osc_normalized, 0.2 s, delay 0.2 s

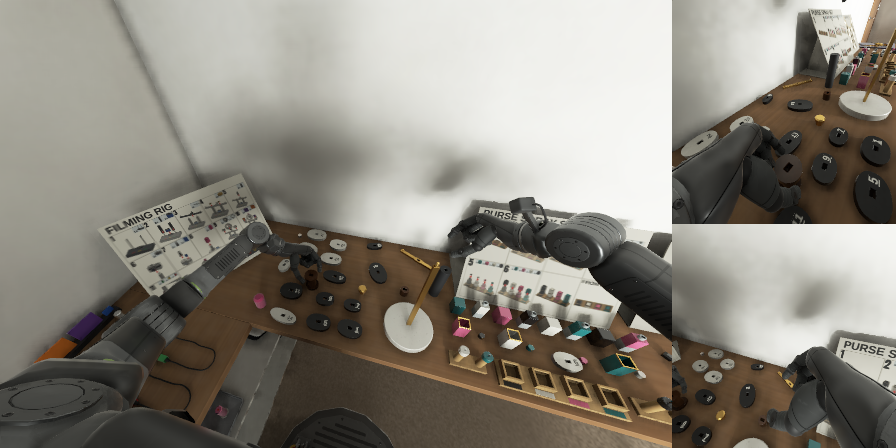R 516 -159 1035, -1 58 -82, 100 3 1, 31, tips 15 15 124, 15 78 126, 6 44 74, -10 40 66, -21 39 59. L 478 218 820, -30 -43 -85, -81 58 0, 33, tips 15 -14 125, 15 -80 125, 6 -43 75, -10 -40 66, -21 -39 60. Base. Head 15 42. Camera 79 22 1440, 71 20 -67, 26 -97 0

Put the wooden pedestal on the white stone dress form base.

[0.000, 0.000, 0.000, 0.000, 0.000, 0.000, 0.36, 0.000, 0.000, 0.000, 0.000, 0.000, 0.000, 0.000, 0.000, 0.000, 0.000, 0.000, 0.000, 0.000, 0.000, 0.000, 0.000, 0.000, 0.000, 0.000, 0.000, 0.000, 0.50, -0.001, -0.039, 0.000, 0.000, 0.032, 0.000, 0.000, 0.000, 0.000, 0.000, 0.000, 0.000, 0.000, 0.000, 0.000, 0.000, 0.000, 0.000, 0.000, 0.000]
